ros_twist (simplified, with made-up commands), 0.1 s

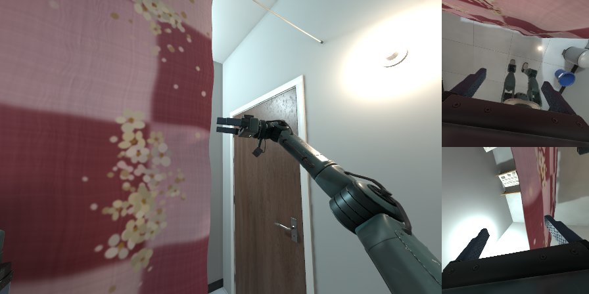R 554 -284 1591, 44 89 9, -90 44 0, 110. L 387 157 1262, 0 0 -100, 1 -100 0, 110. Base. Head -29 -6. Camera 106 -42 1465, 87 -48 10, -48 -88 0

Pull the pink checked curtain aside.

right_twist: {linear: {x: 0.024, y: 0.181, z: 0.025}, angular: {x: -0.03, y: 0.04, z: 0.18}}
right_gripper: {position: 0.110}
left_twist: {linear: {x: 0.000, y: 0.000, z: 0.000}, angular: {x: 0.00, y: 0.00, z: 0.00}}
left_gripper: {position: 0.110}
cmd_vel: {linear: {x: 0.000, y: 0.000}, angular: {z: 0.00}}
head: {pan: 0.00, tilt: 0.00}
